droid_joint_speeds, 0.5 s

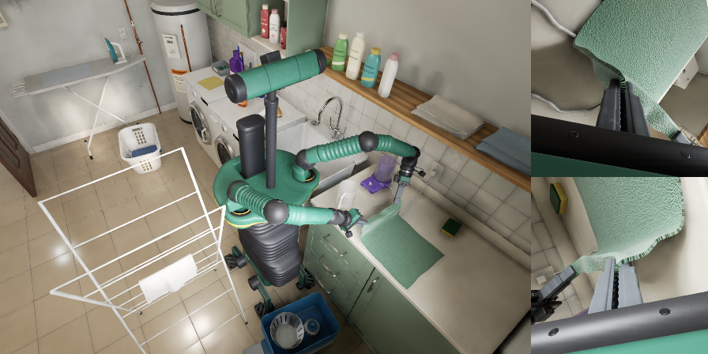R joints 4 59 59 107 30 -9 1, 440 283 993, 20 79 -58, -14 -56 -81, 3. L joints 40 53 -30 75 55 86 -51, 438 520 994, 34 -50 -80, 42 -68 60, 3. Torso joints 671. Base. Camera 874 -567 2173, -59 38 -72, 55 84 -1

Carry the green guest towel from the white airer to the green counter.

[-0.14, 0.11, -0.12, 0.11, -0.11, 0.02, -0.10, 1.00, -0.05, 0.12, -0.09, 0.10, -0.31, -0.12, -0.63, 1.00, 0.000, 0.000, 0.000, 0.000]
